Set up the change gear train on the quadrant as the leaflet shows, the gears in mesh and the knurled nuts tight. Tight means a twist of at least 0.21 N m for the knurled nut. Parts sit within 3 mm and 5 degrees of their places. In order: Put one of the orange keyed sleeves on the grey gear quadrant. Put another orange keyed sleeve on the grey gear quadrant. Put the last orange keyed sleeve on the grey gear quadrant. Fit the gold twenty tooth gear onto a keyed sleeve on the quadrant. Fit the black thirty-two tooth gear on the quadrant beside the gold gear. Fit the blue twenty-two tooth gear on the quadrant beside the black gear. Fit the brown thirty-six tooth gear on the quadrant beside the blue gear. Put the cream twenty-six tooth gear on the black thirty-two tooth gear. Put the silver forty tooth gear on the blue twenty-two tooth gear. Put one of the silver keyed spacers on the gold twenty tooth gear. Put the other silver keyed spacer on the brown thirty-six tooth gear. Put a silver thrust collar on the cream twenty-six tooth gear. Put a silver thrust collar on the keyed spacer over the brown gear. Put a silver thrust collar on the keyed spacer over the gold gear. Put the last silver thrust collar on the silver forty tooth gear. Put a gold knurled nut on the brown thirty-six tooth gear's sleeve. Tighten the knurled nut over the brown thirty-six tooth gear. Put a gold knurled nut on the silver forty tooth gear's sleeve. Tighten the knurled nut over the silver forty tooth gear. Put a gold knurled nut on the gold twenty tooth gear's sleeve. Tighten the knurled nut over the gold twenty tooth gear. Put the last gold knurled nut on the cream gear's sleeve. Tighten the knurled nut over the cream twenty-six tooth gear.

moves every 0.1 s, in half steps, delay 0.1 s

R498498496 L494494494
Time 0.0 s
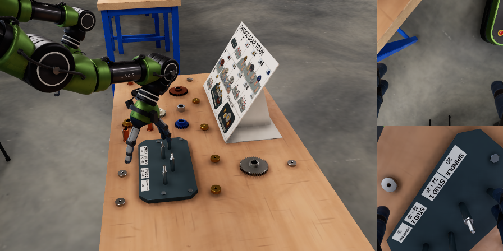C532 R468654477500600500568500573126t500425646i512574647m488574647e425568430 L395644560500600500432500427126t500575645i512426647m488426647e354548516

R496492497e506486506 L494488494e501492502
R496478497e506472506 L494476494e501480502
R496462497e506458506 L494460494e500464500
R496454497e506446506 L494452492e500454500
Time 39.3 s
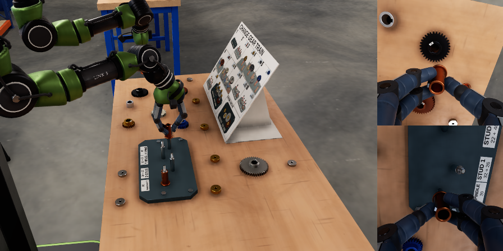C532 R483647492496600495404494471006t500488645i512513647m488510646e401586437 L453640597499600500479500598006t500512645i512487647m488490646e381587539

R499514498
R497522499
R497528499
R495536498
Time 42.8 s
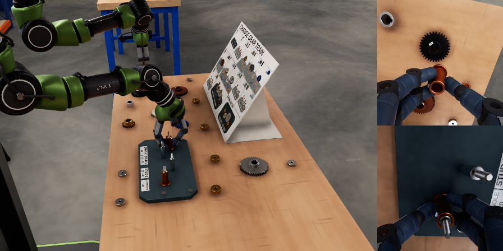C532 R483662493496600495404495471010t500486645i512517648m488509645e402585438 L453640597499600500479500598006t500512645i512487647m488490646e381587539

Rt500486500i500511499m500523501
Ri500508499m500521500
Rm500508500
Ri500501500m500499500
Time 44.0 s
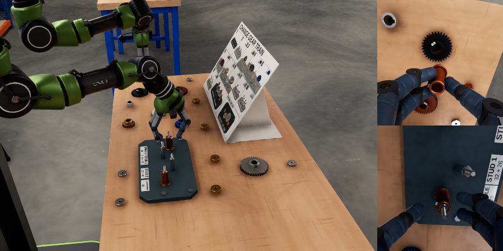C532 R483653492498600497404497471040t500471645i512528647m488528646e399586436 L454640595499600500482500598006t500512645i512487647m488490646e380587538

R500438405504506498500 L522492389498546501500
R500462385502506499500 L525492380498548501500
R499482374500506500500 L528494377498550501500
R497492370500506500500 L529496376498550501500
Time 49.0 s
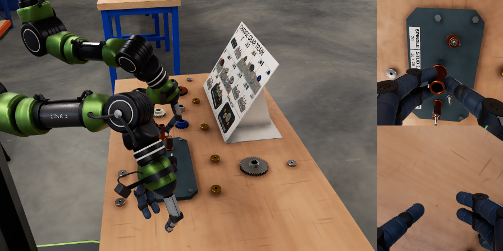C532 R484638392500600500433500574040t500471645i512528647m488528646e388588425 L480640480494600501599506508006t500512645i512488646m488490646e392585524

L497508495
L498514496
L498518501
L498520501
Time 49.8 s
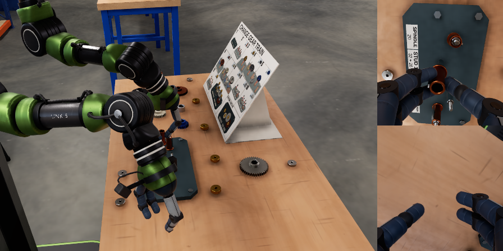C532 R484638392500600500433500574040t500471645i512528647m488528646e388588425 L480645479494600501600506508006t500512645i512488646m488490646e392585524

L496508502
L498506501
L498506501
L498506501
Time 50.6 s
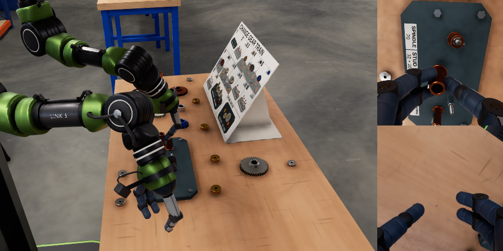C532 R484638392500600500433500574040t500471645i512528647m488528646e388588425 L479647479495600501600505508006t500512645i512488646m488491646e392585524

L496514502
hold
hold
hold
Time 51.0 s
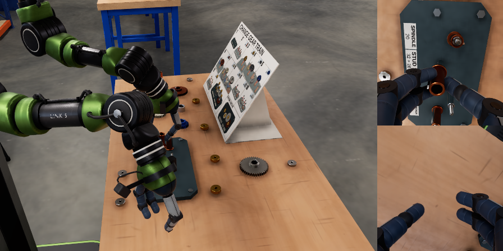C532 R484638392500600500433500574040t500471645i512528647m488528646e388588425 L480647479495600501600505508005t500511645i512487646m488490646e392585524

L497506504
L497500504
L497498504
L497496504499500498500
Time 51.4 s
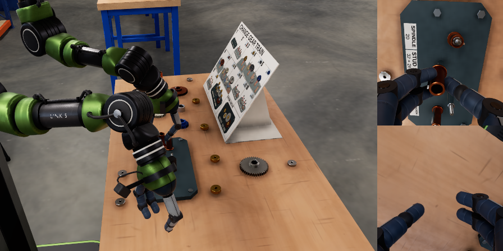C532 R484638392500600500433500574040t500471645i512528647m488528646e388588425 L479647479495600501600505508006t500512645i512487646m488490646e392585524

L498496505495500496500
L498496508491500491500
hold
L497498506494500494500
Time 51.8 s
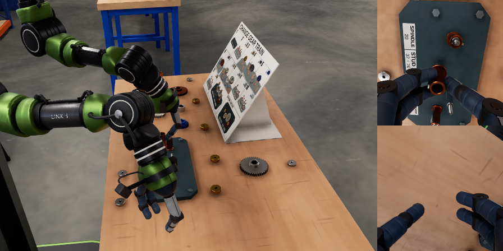C532 R484638392500600500433500574040t500471645i512528647m488528646e388588425 L480647479496600499600504508006t500512645i512488646m488490646e391586525

L497498504
hold
hold
L497498499502500499500
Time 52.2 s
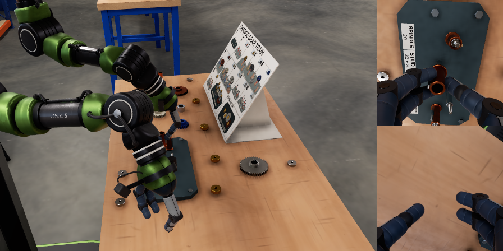C532 R484638392500600500433500574040t500471645i512528647m488528646e388588425 L480647480499600497600502508006t500512645i512488646m488490646e389586526

L496498497
L496500497
L497500499502500499500
L497502499
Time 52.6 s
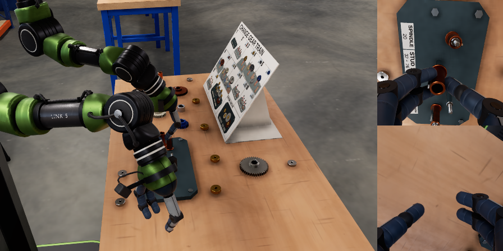C532 R484638392500600500433500574040t500471645i512528647m488528646e388588425 L480647480499600497600501508006t500512645i512488646m488490646e389586526

L498504501
L498506501
L498506501
L498504501
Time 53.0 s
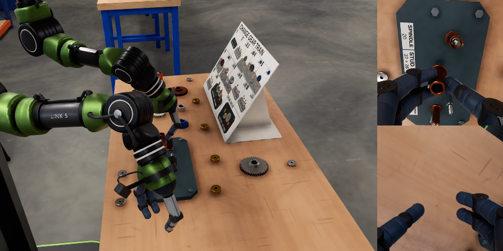C532 R484638392500600500433500574040t500471645i512528647m488528646e388588425 L480647479499600498600501508006t500512645i512488646m488490646e389586526

hold
hold
hold
L498506501
L498512501
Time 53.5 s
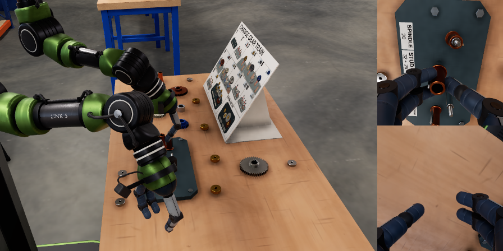C532 R484638392500600500433500574040t500471645i512528647m488528646e388588425 L480648479499600498600501508006t500512645i512488646m488490646e389586526

L498520501
L499524503
L499528503
L499528503
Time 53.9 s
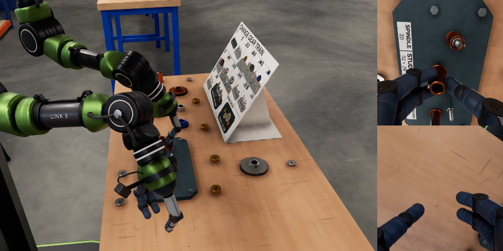C532 R484638392500600500433500574040t500471645i512528647m488528646e388588425 L480651479499600498600501508006t500512645i512488646m488490646e390586526

L497526504
L497526504
L499522503
L499518503
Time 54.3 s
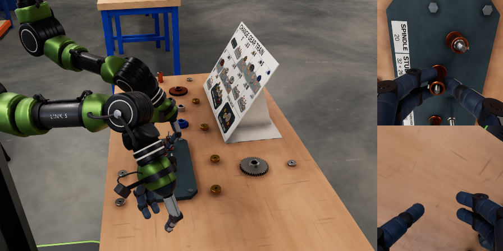C532 R484638392500600500433500574040t500471645i512528647m488528646e388588425 L480655479499600498600501508006t500512645i512488646m488490646e390586526

L499512503
L496508502
hold
hold
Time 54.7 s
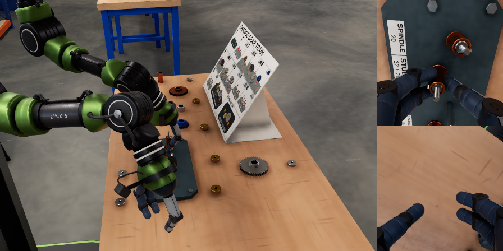C532 R484638392500600500433500574040t500471645i512528647m488528646e388588425 L480658479499600498600501508006t500512645i512488646m488490646e390586525

Li500514495m500509496
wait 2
Lt500494497i500507497m500505498
Lt500499500i500500499m500500501
Lt500501500i500498500m500498500
Lt500502500i500497500m500497500
Lt500504500i500497500m500496500
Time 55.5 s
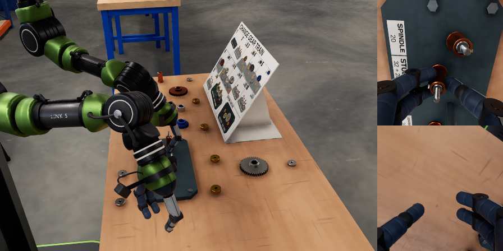C532 R484638392500600500433500574040t500471645i512528647m488528646e388588425 L480658479499600498600501508009t500513646i512486646m488489646e390586525

Lt500509500i500492500m500490500
Lt500516500i500484500m500481500
Lt500513500i500488501
Lt500508500m500490501
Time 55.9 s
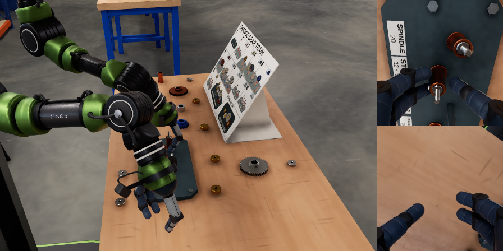C532 R484638392500600500433500574040t500471645i512528647m488528646e388588425 L479658479499600498600501508026t500522646i512478646m488480646e390586525

Lm500497501
hold
Lm500501500
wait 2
L496478502
L496454502502498499500
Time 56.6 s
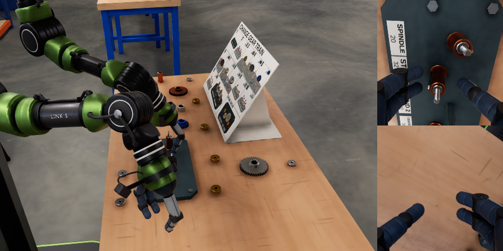C532 R484638392500600500433500574040t500471645i512528647m488528646e388588425 L480658479499600498600501508042t500530646i512471647m488471647e390586525

L498420505504494500500
L501400515504488500500
L498414548504478500500
L494444587502470499500
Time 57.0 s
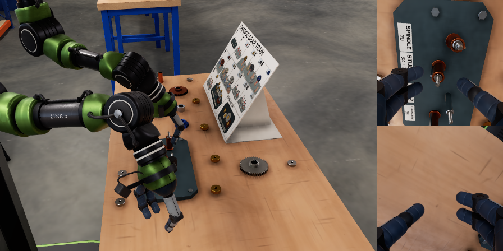C532 R484638392500600500433500574040t500471645i512528647m488528646e388588425 L480648480500600499599500510042t500530646i512471647m488471647e389586526

L490478618500464500500
L486494632500460500500
L484502637500458500500
L482504636503458501500
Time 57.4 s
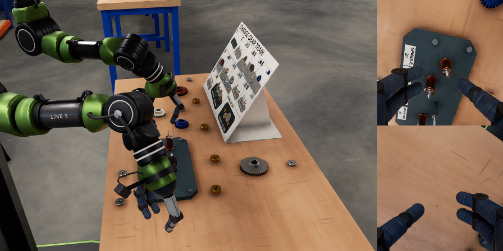C532 R484638392500600500433500574040t500471645i512528647m488528646e388588425 L479642495500600500596500528042t500530646i512471647m488471647e384587530

L481504635503458501500
L481502635503458501500
L481500635502458499500
L479500636502460499500
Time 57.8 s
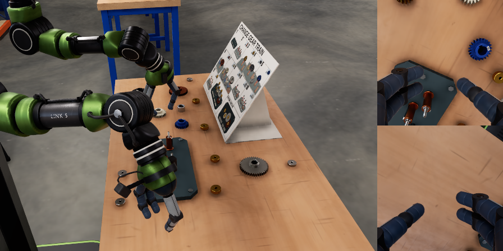C532 R484638392500600500433500574040t500471645i512528647m488528646e388588425 L477642517499600500587501549042t500530646i512471647m488471647e378588534

L479500636502460499500
L480500637500460500500
L482500636500458500500
L483498634502458499500
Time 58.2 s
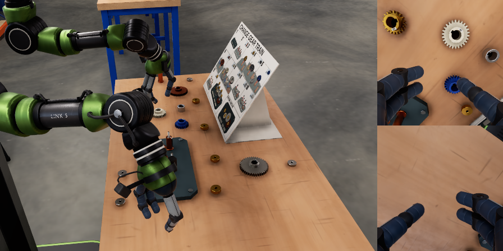C532 R484638392500600500433500574040t500471645i512528647m488528646e388588425 L474643538499600499574501567042t500530646i512471647m488471647e374588535

L485498635503458501500
L490498634503458501500
L491500634503458501500
L490500634502460499500
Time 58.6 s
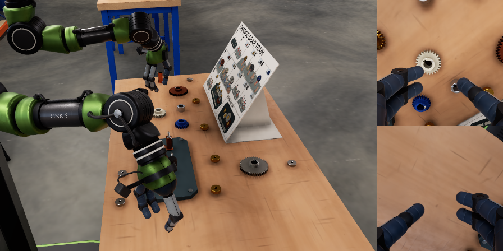C532 R484638392500600500433500574040t500471645i512528647m488528646e388588425 L472643560499600499557501582042t500530646i512471647m488471647e376588535

L488504635502460499500
L486506636502462499500
L486514636503462501500
L487520634503464501500
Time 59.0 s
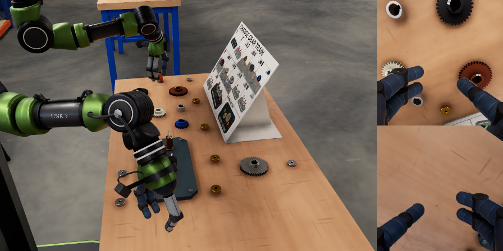C532 R484638392500600500433500574040t500471645i512528647m488528646e388588425 L470643581500600499537501593042t500530646i512471647m488471647e381587537

L488526631503464501500
L488530626500466500500
L490530614500470500500
L492526600502474499500
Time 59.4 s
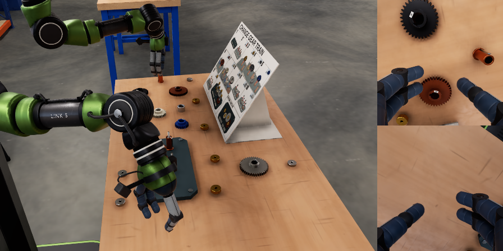C532 R484638392500600500433500574040t500471645i512528647m488528646e388588425 L469647602499600499518501598042t500530646i512471647m488471647e390586543

L495520580503480501500
L494516562503484501500
L498510544
L497506529502494499500
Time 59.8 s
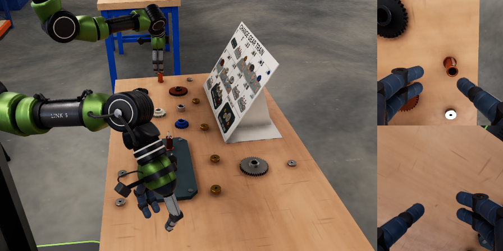C532 R484638392500600500433500574040t500471645i512528647m488528646e388588425 L468651616499600499506501600042t500530646i512471647m488471647e396584550

hold
L497500506500498500500
hold
hold
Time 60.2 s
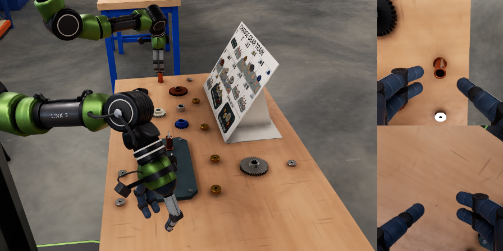C532 R484638392500600500433500574040t500471645i512528647m488528646e388588425 L468652620499600500503500600042t500530646i512471647m488471647e398583552

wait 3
L499498498
hold
hold
L496504497
L496510497
L495522498
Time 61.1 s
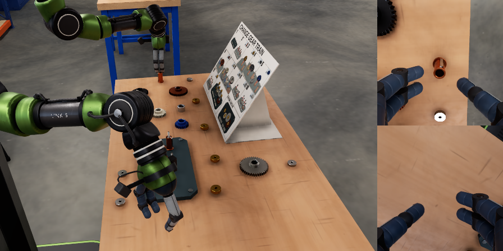C532 R484638392500600500433500574040t500471645i512528647m488528646e388588425 L468652620499600500503500600042t500530646i512471647m488471647e398583552

L496530500
L494536501
L494536501
L493532499
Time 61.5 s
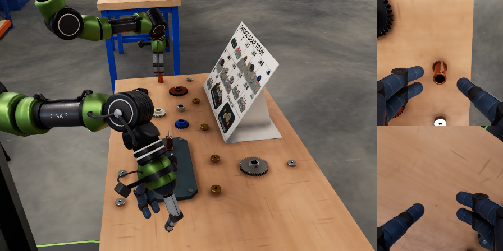C532 R484638392500600500433500574040t500471645i512528647m488528646e388588425 L467657620499600499503501600042t500530646i512471647m488471647e398583552

L495524498
L496514500
hold
hold
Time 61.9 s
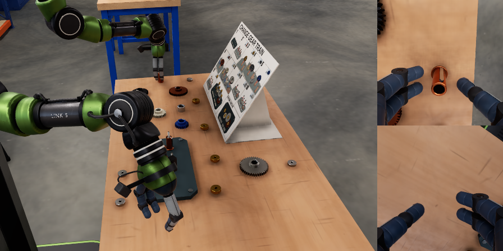C532 R484638392500600500433500574040t500471645i512528647m488528646e388588425 L467661620499600499503501600042t500530646i512471647m488471647e399583553

hold
Lt500495500i500505500m500505500
hold
Lt500495500i500506500m500505500
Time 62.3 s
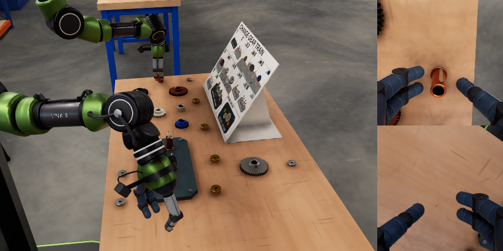C532 R484638392500600500433500574040t500471645i512528647m488528646e388588425 L467661620499600500503500600038t500528646i512473647m488473647e399583553

Lt500495500i500506500m500505500
Lt500495500i500506500m500505500
Lt500495500i500506500m500505500
Lt500495500i500506500m500505500
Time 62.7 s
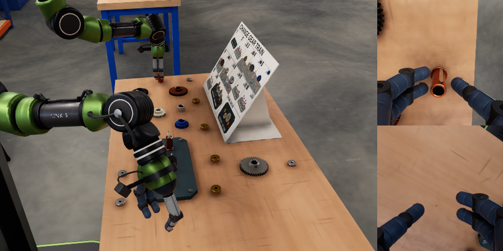C532 R484638392500600500433500574040t500471645i512528647m488528646e388588425 L467661620499600500503500600025t500522646i512480647m488479647e399583553

Lt500495500i500506500m500505500
Lt500495500i500506500m500505500
Lt500495500i500506500m500505500
Lt500495500i500506500m500505500
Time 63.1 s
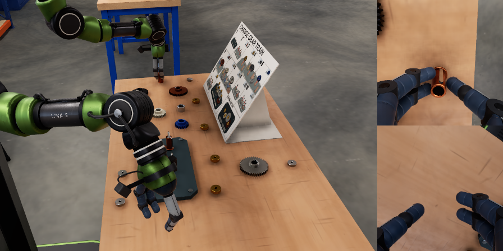C532 R484638392500600500433500574040t500471645i512528647m488528646e388588425 L467661620499600500503500600014t500516646i512487647m488484647e399583553

Lt500499500i500506500m500506500
Li500503500m500500499
Lt500493497i500504498m500505498
Lt500486494i500507496m500508496
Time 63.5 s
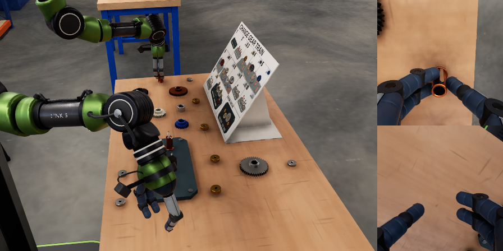C532 R484638392500600500433500574040t500471645i512528647m488528646e388588425 L467661620499600500503500600010t500516646i512491648m488486647e399583553

Lt500483492i500510494m500512495
Lt500485493i500510495m500513495
Lt500487494
hold
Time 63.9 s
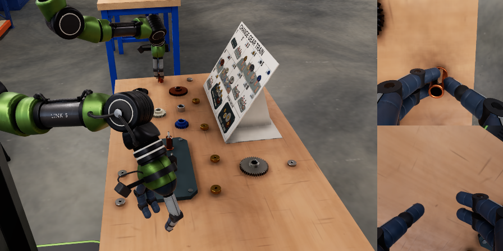C532 R484638392500600500433500574040t500471645i512528647m488528646e388588425 L467662620499600499503501600006t500512644i512492646m488486647e399583553

L499494498m500514495
L498476496500504500500
L498452496500508500500
L500420491500516500500
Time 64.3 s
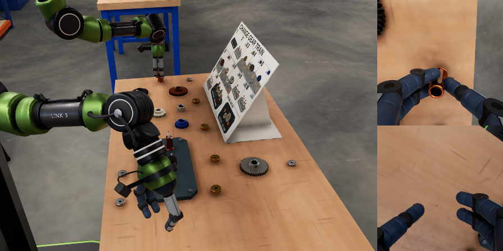C532 R484638392500600500433500574040t500471645i512528647m488528646e388588425 L467660620499600500504500600006t500512644i512492646m488486647e399583553

L502398483500524500500
L507398453500530500500
L511414422500536500500
L514444393498538501500
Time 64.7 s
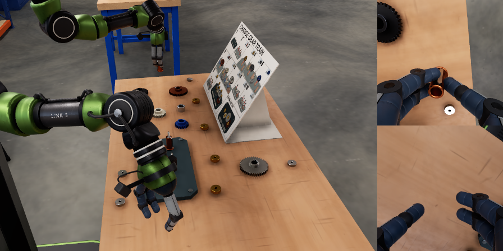C532 R484638392500600500433500574040t500471645i512528647m488528646e388588425 L468645616499600500517500599006t500512644i512492646m488486647e395584550

L513470375497536499500
L512484365496536500500
L512490360496534500500
L512492360496534502500
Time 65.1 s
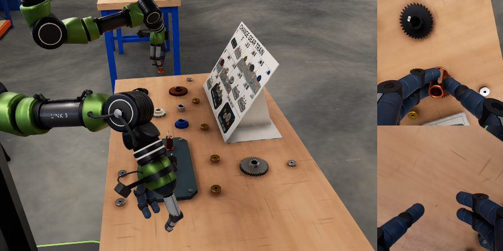C532 R484638392500600500433500574040t500471645i512528647m488528646e388588425 L470640597499600499536501593006t500512644i512492646m488486647e388587542

L513494357496534502500
L516496358496534500500t500488495m500515493
L519498356496534500500
L521498355496534500500
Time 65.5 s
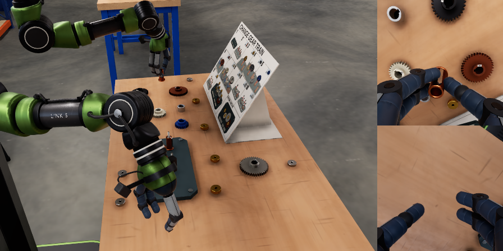C532 R484638392500600500433500574040t500471645i512528647m488528646e388588425 L473639574498600498553502585006t500512644i512492646m488486647e381587537

L521496355496536500500
L520496358496536500500
L517498362496536500500
L517498365496534502500
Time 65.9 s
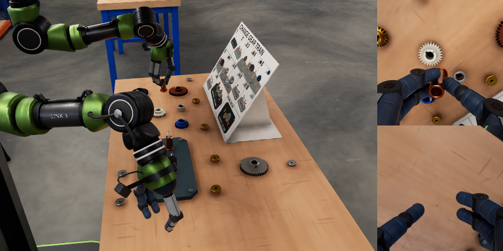C532 R484638392500600500433500574040t500471645i512528647m488528646e388588425 L476639552497600498568504573006t500512644i512492646m488486647e379588536

L515498365496534502500
L517496365496534500500
L517494362496534500500
L519494361496534500500
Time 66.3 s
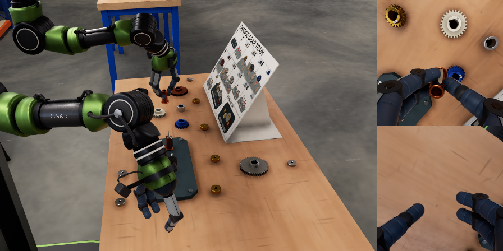C532 R484638392500600500433500574040t500471645i512528647m488528646e388588425 L479639530496600497581505559006t500512644i512492646m488486647e381587535

L518496359496534502500
L516498360496534500500
L515502361497534499500
L516498363497534499500
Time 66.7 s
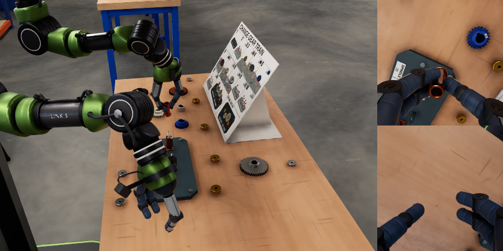C532 R484638392500600500433500574040t500471645i512528647m488528646e388588425 L482639508495600497590506543006t500512644i512492646m488486647e386587532

L518494364496534502500
L519492361496536502500
L520492363496534500500
L515494374496532500500
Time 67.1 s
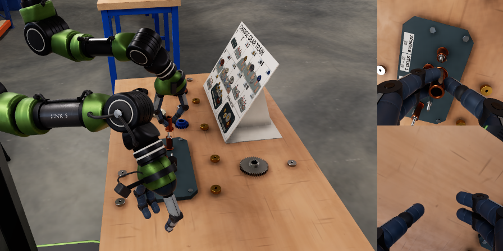C532 R484638392500600500433500574040t500471645i512528647m488528646e388588425 L485638486493600497597507525006t500512644i512492646m488486647e394585525

L514498393497526499500
L507502419497520499500
L504506439497516499500i500508497
L499510464
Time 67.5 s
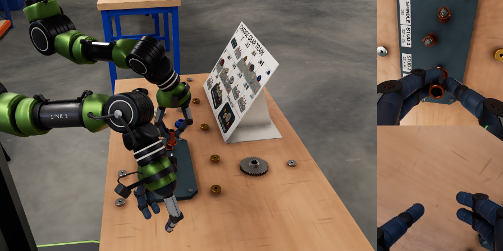C532 R484638392500600500433500574040t500471645i512528647m488528646e388588425 L487638469493600497599507511006t500512644i512492646m488486647e401582518

L500512482498506501500
L497510495
hold
hold
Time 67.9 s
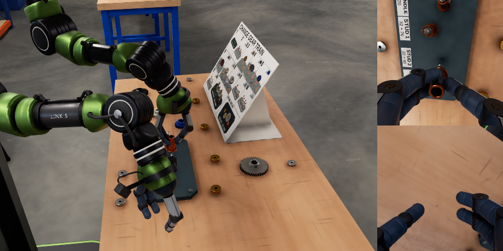C532 R484638392500600500433500574040t500471645i512528647m488528646e388588425 L487640466492600497599508508006t500512644i512492646m488486647e403581516

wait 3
L497498504
hold
hold
L497500504497500499500
L496502505495500498500
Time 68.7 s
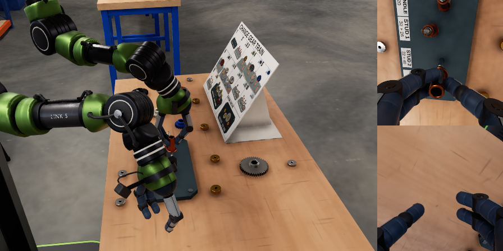C532 R484638392500600500433500574040t500471645i512528647m488528646e388588425 L487641466492600497599508507006t500512644i512492646m488486647e402581516

L496508505
L495514503
L496518500
L497520499
